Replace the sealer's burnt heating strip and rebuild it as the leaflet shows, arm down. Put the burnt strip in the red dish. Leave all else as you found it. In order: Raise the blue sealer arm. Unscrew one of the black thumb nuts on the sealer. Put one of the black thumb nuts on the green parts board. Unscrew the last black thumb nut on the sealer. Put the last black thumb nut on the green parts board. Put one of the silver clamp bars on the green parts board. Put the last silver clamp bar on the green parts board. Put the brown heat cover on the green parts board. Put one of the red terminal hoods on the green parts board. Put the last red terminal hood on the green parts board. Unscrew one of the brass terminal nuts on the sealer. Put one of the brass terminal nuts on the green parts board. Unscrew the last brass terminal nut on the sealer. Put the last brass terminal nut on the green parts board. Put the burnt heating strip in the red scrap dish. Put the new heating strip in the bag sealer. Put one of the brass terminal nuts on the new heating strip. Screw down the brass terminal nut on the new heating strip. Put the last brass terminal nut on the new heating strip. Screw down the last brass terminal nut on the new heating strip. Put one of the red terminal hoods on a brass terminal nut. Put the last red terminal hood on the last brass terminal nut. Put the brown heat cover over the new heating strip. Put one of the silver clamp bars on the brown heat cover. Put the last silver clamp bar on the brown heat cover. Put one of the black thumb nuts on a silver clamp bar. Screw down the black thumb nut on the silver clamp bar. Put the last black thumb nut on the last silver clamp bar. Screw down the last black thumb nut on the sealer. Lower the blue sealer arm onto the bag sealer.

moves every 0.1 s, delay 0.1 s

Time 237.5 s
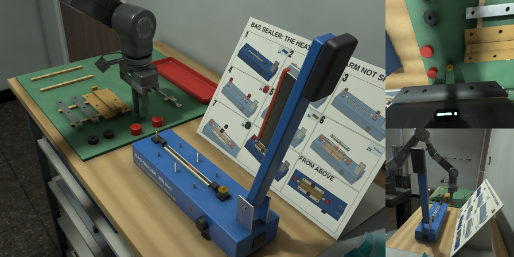C534 R469640470500600500442500581017e412516436

R500499499
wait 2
R499500499
R499501499
R499502499
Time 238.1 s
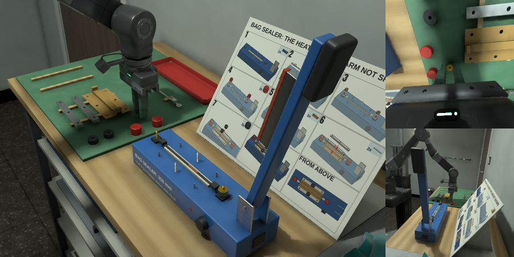C534 R469640470500600500442500581017e412516436

R500502499
R500502499
R500502499
hold
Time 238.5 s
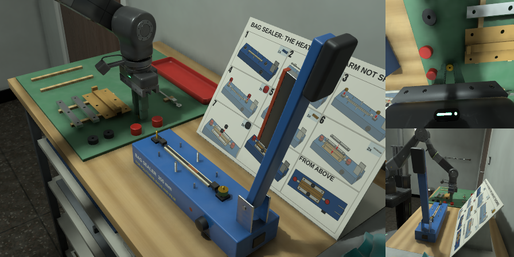C534 R469641470500600500442500581017e412517437

hold
R500500499
R500499499500500500514
R500499499500500500512
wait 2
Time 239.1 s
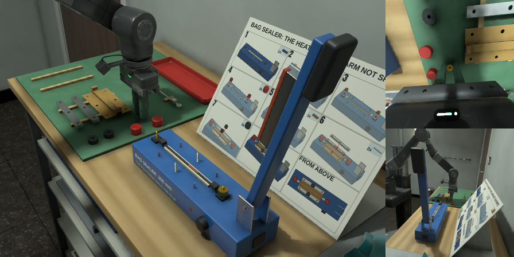C534 R469641470500600500442500581017e412517437

hold
hold
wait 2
R499491498
R499483498501501500500
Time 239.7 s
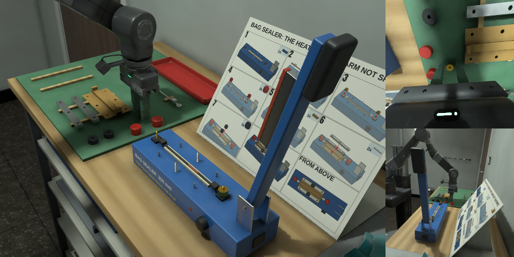C534 R469640470500600500442500581029e412516436

R499478499501503500500
R500477499500506500500
R500472499500511500500
R500469498500515500500
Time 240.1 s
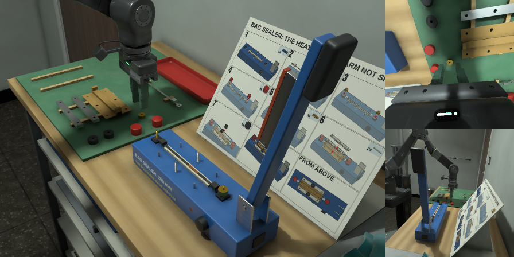C534 R469630470500600500450500586029e408511432

R501469497500517500500
R503472495500518500500
R504478491500518500500
R506484488500518500500
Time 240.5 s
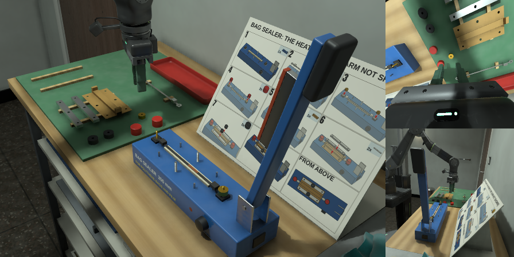C534 R470618468500600500474500596029e405506428

R507490485500519500500
R508495482500519500500
R509497481500519500500
R510498480500518500500
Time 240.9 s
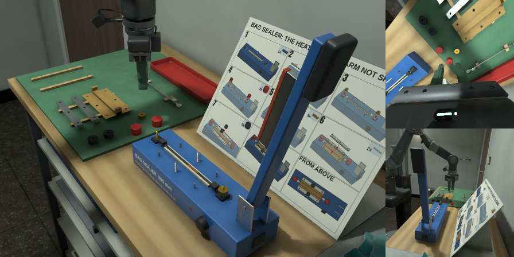C534 R473615461500600500502500600029e406505424

R511499480500518500500
R510500480500519500500
R510500480500519500500
R510500480500518500500
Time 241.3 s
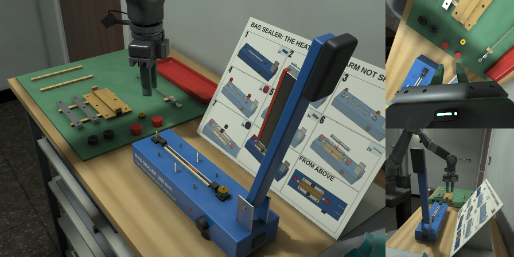C534 R478615453500600500529500596029e408505420

R510500480500518500500
R509500479500518500500
R509500480500519500500
R510499480500519500500
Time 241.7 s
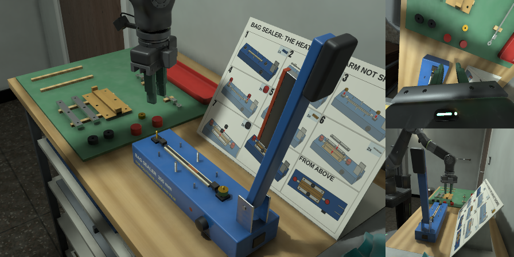C534 R482615445500600500554500584029e410505417

R510499480500518500500
R510499480500518500500
R510500481500519500500
R510500480500519500500
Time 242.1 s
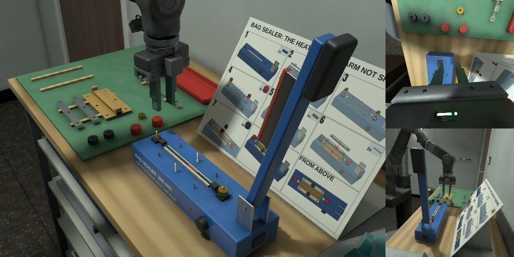C534 R487615437500600500575500566029e413505413

R510499480500518499500
R510499480500518499500
R510499481500518500500
R510500480500519500500
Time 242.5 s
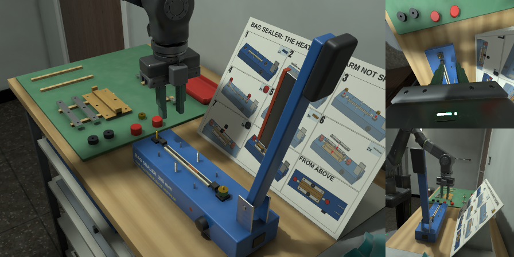C534 R491615428500600500590500543029e416505410

R509500480500519500500
R509500480500518500500
R510500481500518500500
R510500480500519500500
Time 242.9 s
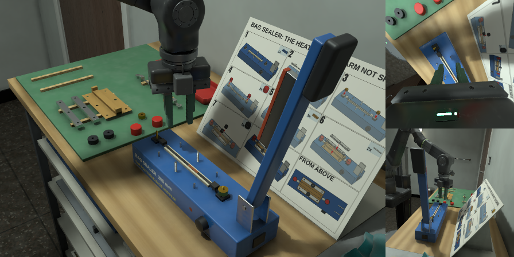C534 R496616420500600501599500516029e419506406

R510499480500519500500
R510499481500518500500
R510500481499518500500
R510500481499519500500
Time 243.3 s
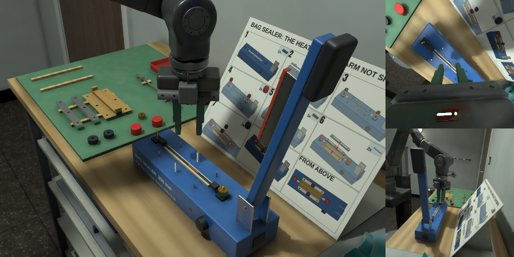C534 R500616412500600500599500488029e422508403

R509499480500519500500
R509499480500518500500
R510499481500518499500
R510499481500518499500
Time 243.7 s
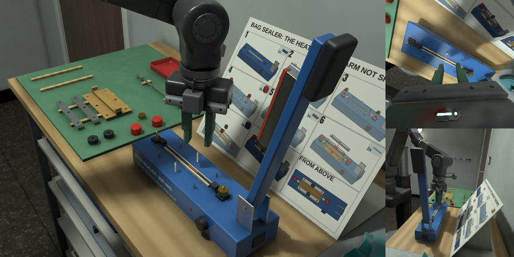C534 R505616403500600500592500461029e425509399

R509498481500519500500
R509499481500519500500
R509500480500518500500
R510500480500518500500
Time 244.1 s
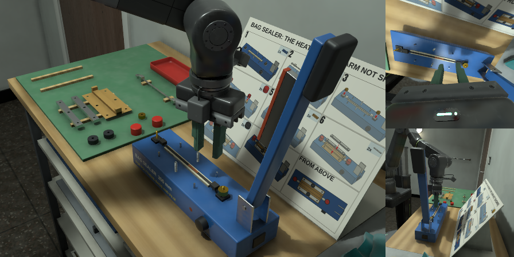C534 R509615395500600501578500437029e428511396

R510499481500519500500
R509500482500519500500
R508502483500518500500
R506505486499517500500
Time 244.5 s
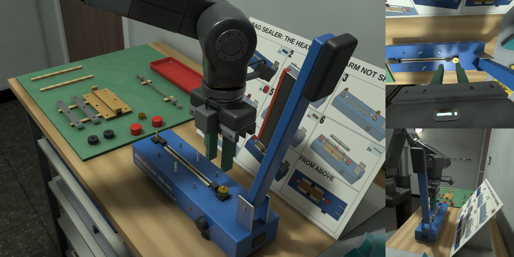C534 R513616387500600501558501418029e431514392

R504508491499516499500
R501511496500514499500
R499514498500510500500
R499516500500507500500
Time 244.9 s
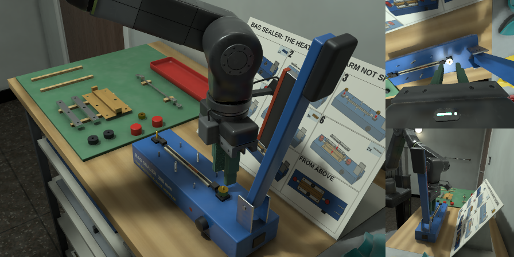C534 R514621385500600500540500408029e434516391

R499515500500504500500
R499513500
R499508500
hold
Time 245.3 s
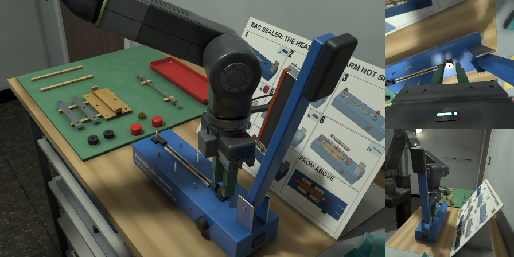C534 R514627385500600500537500407029e436519391

R499499500
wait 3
R499499501
R498499501
hold
hold
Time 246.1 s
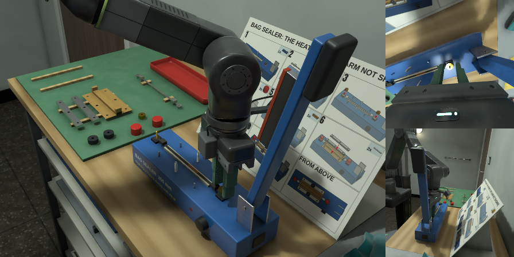C534 R514627385500600500537500407029e436518392

R499499500
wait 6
R499500500
R499501500
R499501500
R499501500
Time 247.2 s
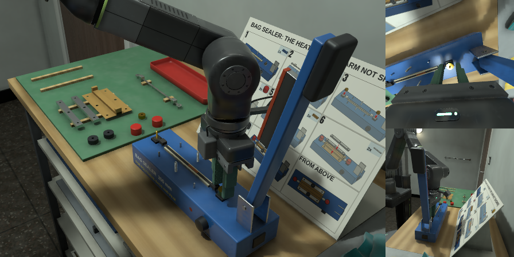C534 R514627385500600500537500407029e436519392

R500501500
R500501500500501499471
hold
R498500500500500500500
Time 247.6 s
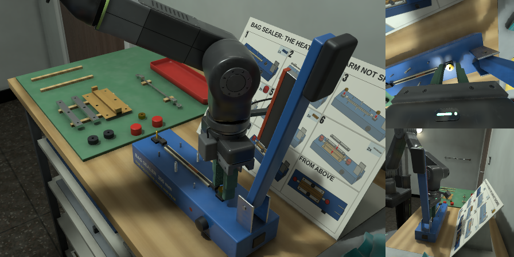C534 R515628385501600500536500407029e436519392

hold
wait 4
R499499500
R499498500500498500500
R499498500500490500500
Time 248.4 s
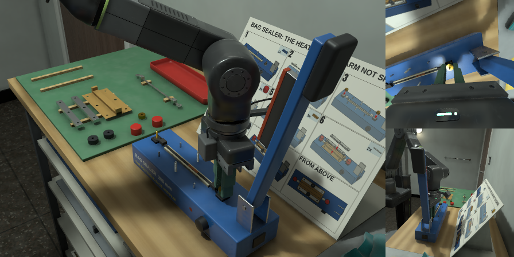C534 R515628385500600500537500407017e436519392

R498498500500480500500
R498498500500465500500
R498498500500452500500
R499498500500446500500
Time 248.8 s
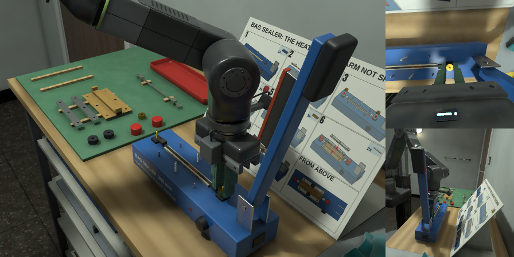C534 R515628385500600500576500435017e436519392

R499498500499445500500
R499498500499445500500
R499498500500445500500
R499498500500445500500
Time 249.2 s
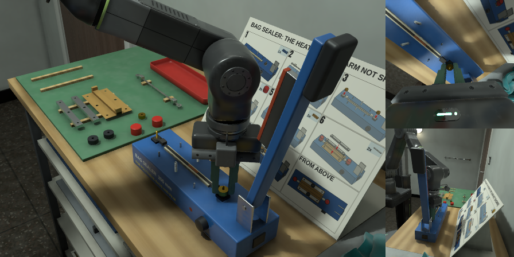C534 R515628385500600500599500511017e436519392

R499498500500445500500
R499498500500445500500
R499498500500445500500
R499498500500445500500
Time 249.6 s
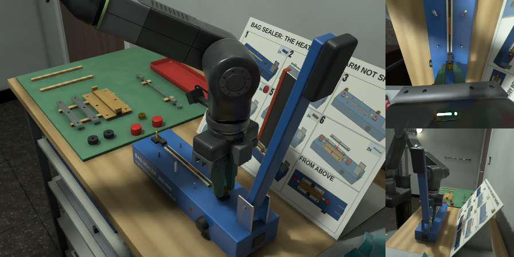C534 R515628385500600500560500580017e436519392

R499498500500445500500
R499498500500445500500
R499498500500445500500
R499498500500445500500
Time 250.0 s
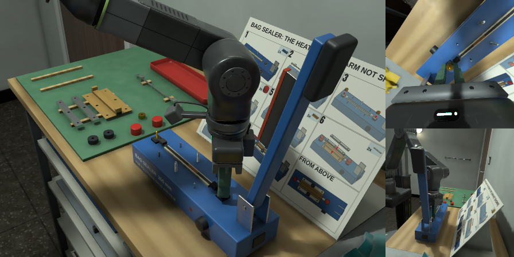C534 R515628385500600500483500599017e436519392

R499498500500445500500
R499498500500445500500
R499498500500447499500
R499498500500456499500
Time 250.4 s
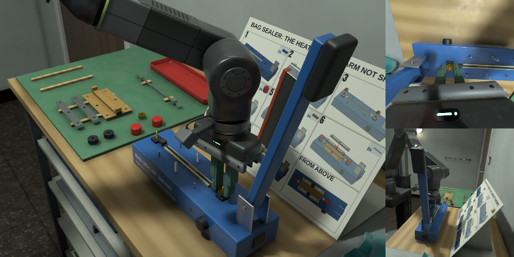C534 R515628385500600500417500556017e436519392

R499498501500467500500
R499498501499477500500
R499498501499484500500
R499498500500489499500
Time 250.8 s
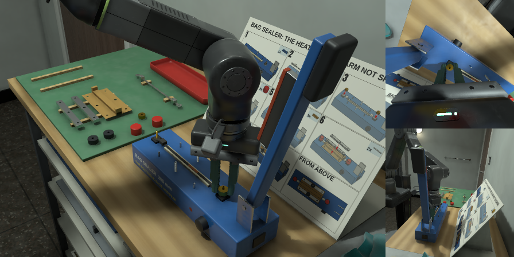C534 R515628385500600499402500521017e436519392

R499498500500493499500
hold
hold
R499499500
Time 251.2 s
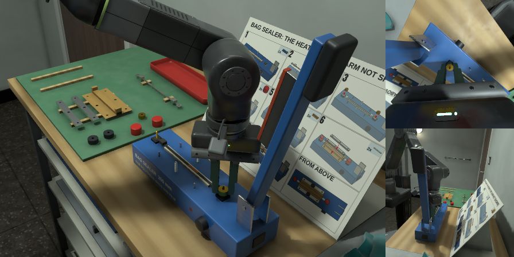C534 R515628385500600500401500515017e436519392

R499499500500500500514
R499499500500500500512
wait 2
R498500500
hold
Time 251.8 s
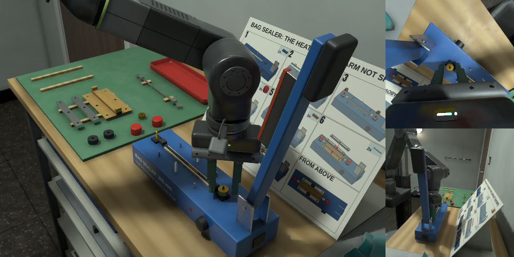C534 R515628385500600500401500515029e436519392

R499499500500502500500
R499499500500510500500
R499499500500520500500
R499499500500534500500
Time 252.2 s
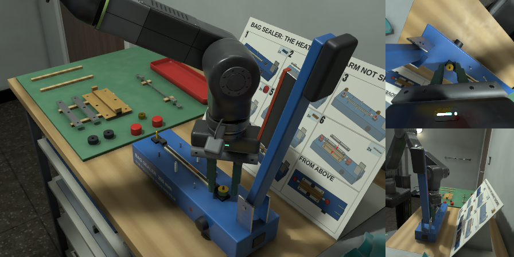C534 R515628385500600500405500530029e436519392

R499499500500546500500
R499500500501551499500
R499500500500552499500
R498499499500553500500
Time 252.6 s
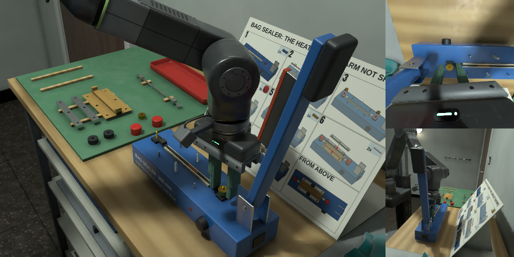C534 R515628385501600500448501585029e436519392

R499499500500552500500
R499499500501552500500
R499499500501552500500
R499499499500552500500
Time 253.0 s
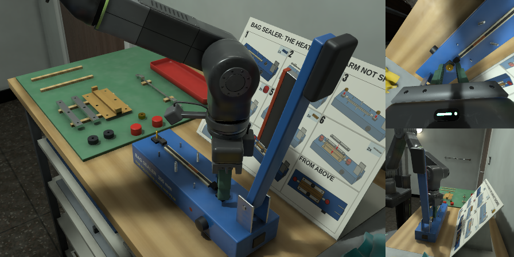C534 R515628385500600500522500597029e436519392

R499499500500552500500
R499499501500552500500
R499499500500553500500
R499499500500553500500
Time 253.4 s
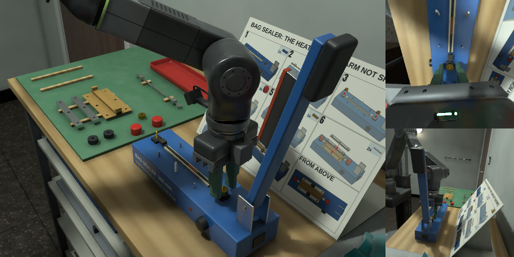C534 R515628385500600500584500554029e436519392

R499499500500552499500
R499499500500552499500
R498499500500552500500
R499500500501552500500
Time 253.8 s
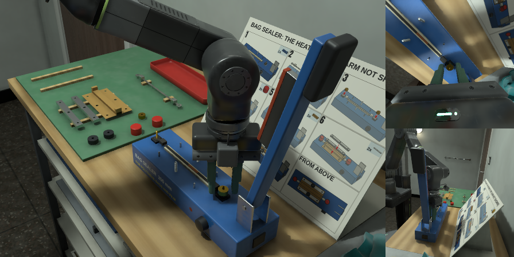C534 R514628385500600500598500479029e436519392

R499500500500552500500
R499499500500552500500
R499499500500550499500
R499499500500539499500
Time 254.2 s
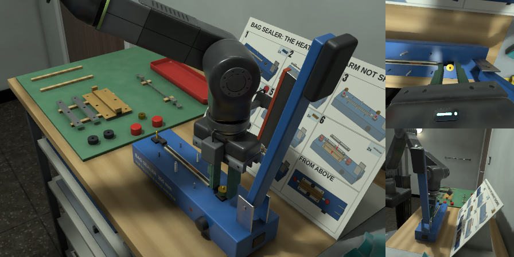C534 R515628385500600500557500418029e436519392

R499499500500525500500
R499499500500512500500
hold
hold
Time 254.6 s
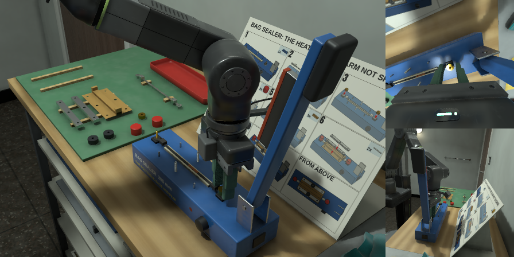C534 R515628385500600500536500407029e436519392

R499499500500500500471
hold
hold
hold
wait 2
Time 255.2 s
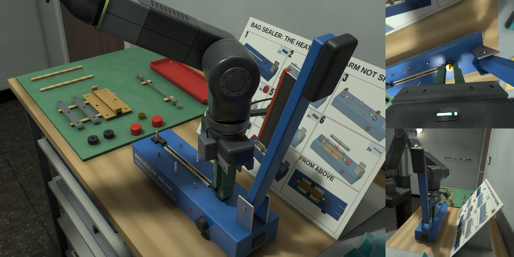C534 R515628385500600500536500407017e436519392

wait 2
R499498500
R499497500500498500500
R499497500500490500500
R499497500500479500500
R499497500500466500500
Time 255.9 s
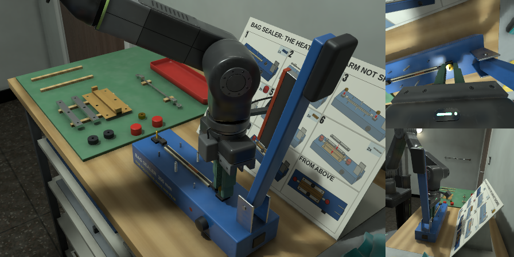C534 R515628385500600500550500413017e436519392

R499497500500455500500
R499497500500449500500
R499497500500448500500
R499497500500448500500
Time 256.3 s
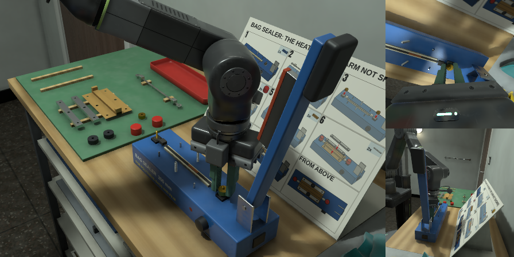C534 R515628385500600500594500467017e436519392

R499497500500448500500
R499497500500449499500
R499497500500449499500
R499497500500448500500
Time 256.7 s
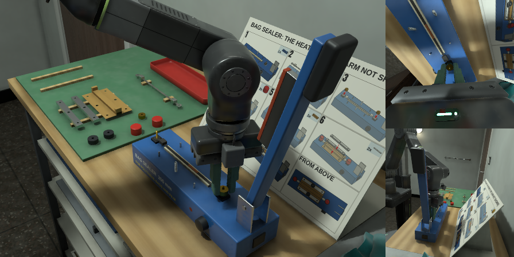C534 R515628385500600500591500541017e436519392

R499497500500448500500
R499497500500448500500
R499497500499448500500
R499497500499448500500
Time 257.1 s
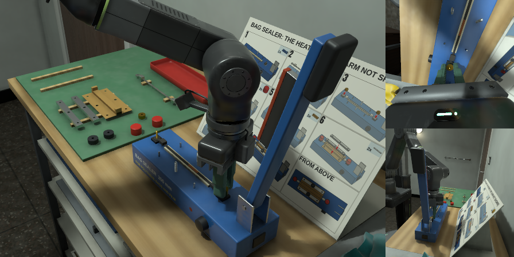C534 R515628385500600500536500593017e436519392

R499497500500448500500
R499497500500449500500
R499497500500449500500
R499497500500448500500
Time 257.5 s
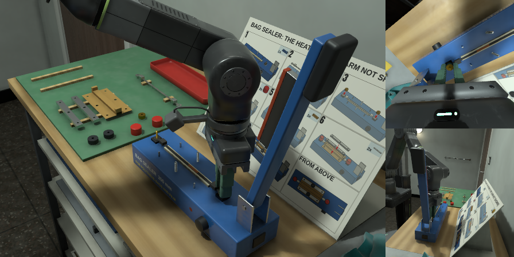C534 R515628385500600500462500592017e436519392

R499497500500448499500
R499497500500448499500
R499497500500450500500
R499497500499462500500
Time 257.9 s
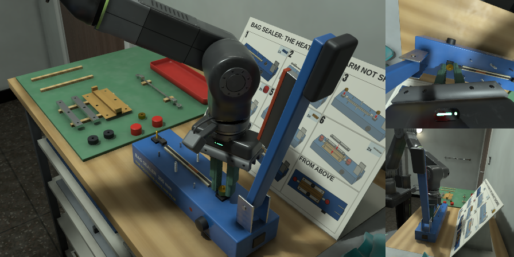C534 R515628385500600500409500541017e436519392

R498497500500475500500
R499498500500486500500
R499498500500493500500
hold
